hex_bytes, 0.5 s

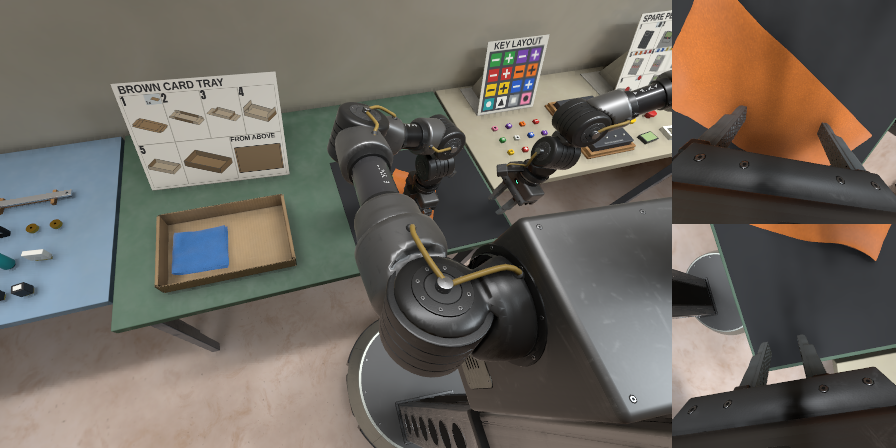R 494 743 486, -17 98 -4, -25 0 97, 38. L 270 809 505, 0 100 0, 25 0 -97, 100. Base. Camera 1606, 4 88 48, 100 -4 0

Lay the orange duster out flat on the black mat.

800800800800800800A828128408047F4801609181800800800
